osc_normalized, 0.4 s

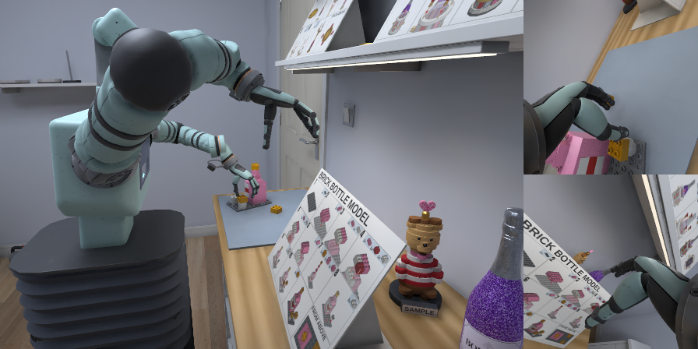R 413 -265 383, 16 -27 -95, 93 -27 24, 81, tips 13 -10 103, 18 89 104, 3 89 105. L 393 237 89, 3 7 -100, -91 42 0, 45, tips 13 -10 105, 17 -68 105, 3 -68 105. Base. Camera 228 -883 504, 19 94 -29, 98 -20 -2

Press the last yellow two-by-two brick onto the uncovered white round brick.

[0.000, 0.000, 0.000, 0.000, 0.000, 0.000, -1.00, 0.000, 0.000, 0.000, 0.000, 0.000, 0.000, 0.000, 0.000, 0.000, 0.123, -0.118, -0.020, -0.026, 0.006, 0.402, -0.13, 0.000, 0.000, 0.000, 0.000, 0.000, 0.000, 0.000, 0.000, 0.000, 0.000, 0.000, 0.000]
